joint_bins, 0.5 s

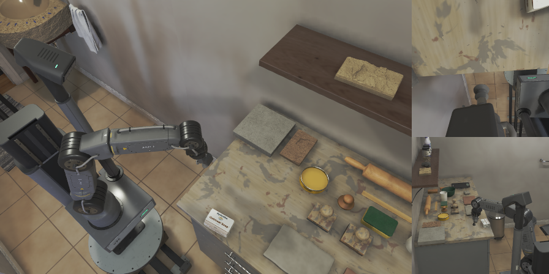R joints -42 8 4 86 0 75 41, 385 338 104, 11 13 -98, 10 -99 -12, 40. Torso joints 280. Base. Camera 758 -22 1013, -41 41 -82, 77 64 -6

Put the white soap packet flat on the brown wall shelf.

156 124 110 143 126 91 84 255 128 128 128 128
